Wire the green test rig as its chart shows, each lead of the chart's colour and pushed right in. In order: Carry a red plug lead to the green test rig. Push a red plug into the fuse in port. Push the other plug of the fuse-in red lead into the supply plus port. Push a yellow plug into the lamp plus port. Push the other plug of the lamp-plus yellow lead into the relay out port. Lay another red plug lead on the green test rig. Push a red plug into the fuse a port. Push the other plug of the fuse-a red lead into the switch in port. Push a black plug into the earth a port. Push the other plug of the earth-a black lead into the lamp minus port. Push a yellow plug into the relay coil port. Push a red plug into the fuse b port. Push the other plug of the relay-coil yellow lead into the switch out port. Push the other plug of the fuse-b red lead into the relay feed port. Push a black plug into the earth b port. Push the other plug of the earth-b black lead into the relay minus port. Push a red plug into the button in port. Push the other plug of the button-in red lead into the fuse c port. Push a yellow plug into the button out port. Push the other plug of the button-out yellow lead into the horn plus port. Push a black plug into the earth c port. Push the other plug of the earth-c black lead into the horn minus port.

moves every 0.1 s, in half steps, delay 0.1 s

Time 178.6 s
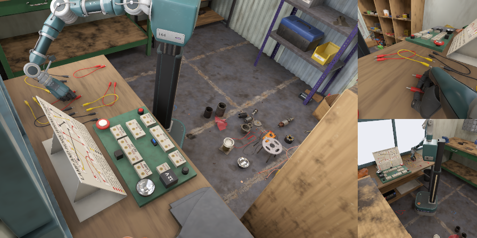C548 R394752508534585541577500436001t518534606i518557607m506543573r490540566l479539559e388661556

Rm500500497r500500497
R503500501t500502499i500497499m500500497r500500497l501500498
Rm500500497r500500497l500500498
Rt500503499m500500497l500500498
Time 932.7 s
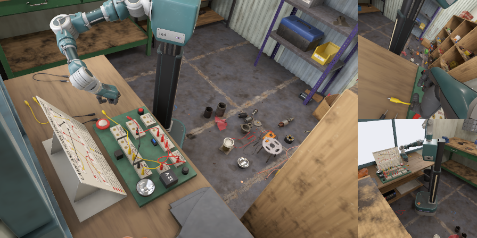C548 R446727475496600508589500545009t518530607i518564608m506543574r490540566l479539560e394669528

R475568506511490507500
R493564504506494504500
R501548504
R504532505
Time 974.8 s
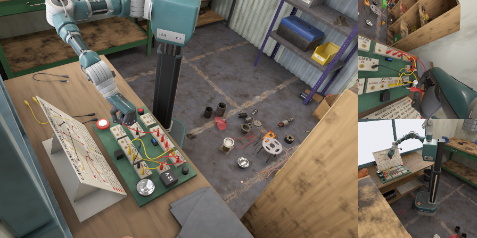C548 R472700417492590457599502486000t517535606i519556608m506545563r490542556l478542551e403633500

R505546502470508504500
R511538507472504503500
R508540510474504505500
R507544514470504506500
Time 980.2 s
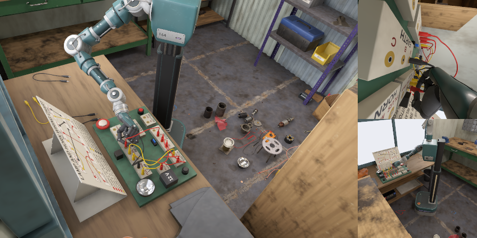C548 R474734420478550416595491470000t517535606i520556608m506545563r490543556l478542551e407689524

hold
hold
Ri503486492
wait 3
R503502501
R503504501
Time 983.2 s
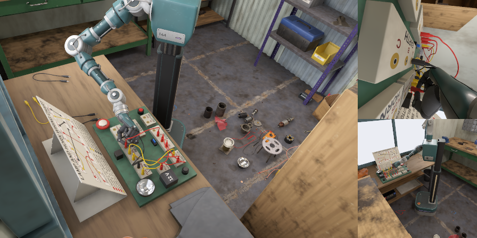C548 R474735420478550416595491470000t516536606i519556608m506545563r490543556l478542551e407690524

R503506501
hold
R503506501
hold
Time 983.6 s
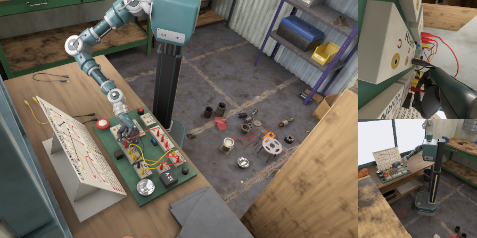C548 R474735420478550416595491470000t516536606i519556608m506545563r490543556l478542551e407690524

hold
hold
R503506501
R503508501
hold
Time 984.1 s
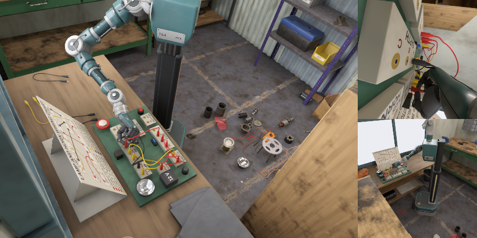C548 R474736420478550416595491470000t516536606i519556608m506545563r490543556l478542551e407690524

hold
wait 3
R501510502
R501512502
hold
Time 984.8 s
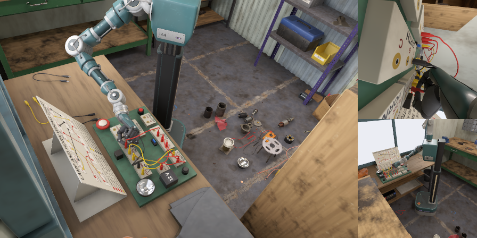C548 R474736420478550416595491470000t516536606i519556608m506545563r490543556l478542551e407690524

R501510502
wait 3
R501512502
R501514502
hold
hold
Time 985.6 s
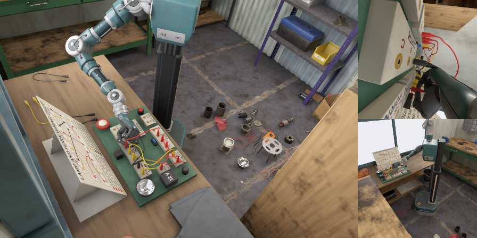C548 R474736420478550416595491470000t515536606i519556607m506545563r490543556l478542551e408691525

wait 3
R501514502
R501516502
hold
Rt507516491
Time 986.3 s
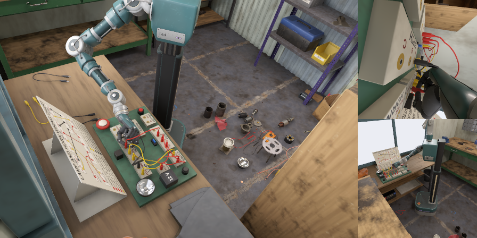C548 R474736420478549416595491470000t514536605i519556607m506545563r490543556l478542551e408691525

hold
hold
hold
hold
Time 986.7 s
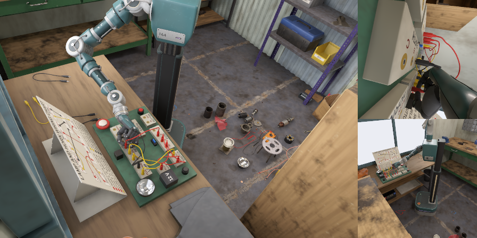C548 R474737420478550416595491470000t516536606i519556607m506545563r490543556l478542551e408691525

hold
R501510504
R501512504
hold
hold
hold
hold
hold
R501512504
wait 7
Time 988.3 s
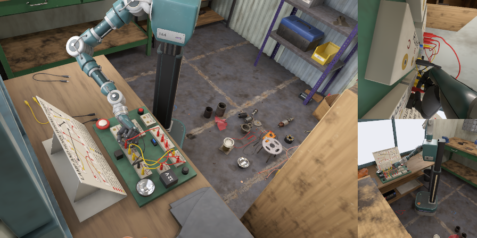C548 R474737420478549416595491470000t516536606i519556608m506545563r490543556l478542551e408692525

R501510502
R501508502
R501506502
R501504502
R501502502
R501500502
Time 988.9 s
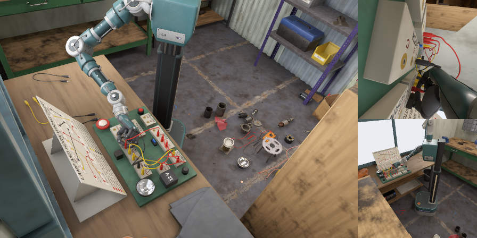C548 R473737420478550416595491470000t516536606i519556607m506545563r490543556l478542551e408691525

R501498502
hold
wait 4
R501496502
R500494500
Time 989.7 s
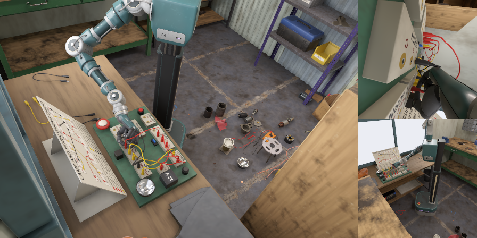C548 R473737420478550416595491470000t517536606i519556608m506545563r490543556l478542551e408691525

R500494500
hold
Rt501515492i503485491
hold
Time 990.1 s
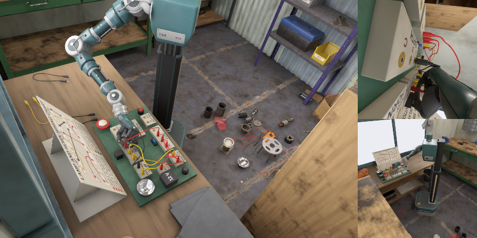C548 R473737420478550416595491470000t518536606i519556608m506545563r490543556l478542551e407690525

hold
R503498501t502513493i503487492
Rt501506497i501495496m500499504r500499504l500500502
Rt501497501i500504499m500500507r501496506l501497505
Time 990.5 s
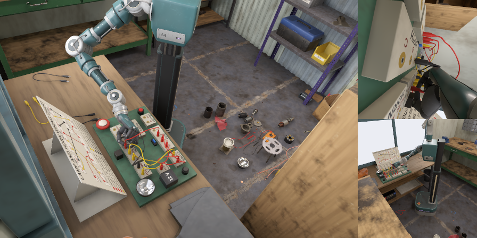C548 R473737420478550416595491470000t517536606i518556608m506544563r490543556l478542551e408691525

Rt500495501i499507500m500499509r500499505l501498504
Rt500494500i499507500m500500507r500500502
Rm500500502r500500502l500500502
Rt500499500i500501500m500500502r500500502
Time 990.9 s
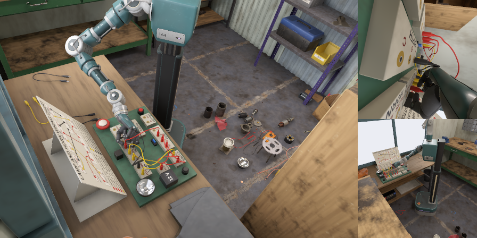C548 R473736420478550416595491470008t518530606i518563608m506543573r490541562l479539556e407691525

Rr500500502l500500502
R501500504r500500502l500500502
R505492513r500500502
R507484521
R509476520505498502500r500500501l500500501
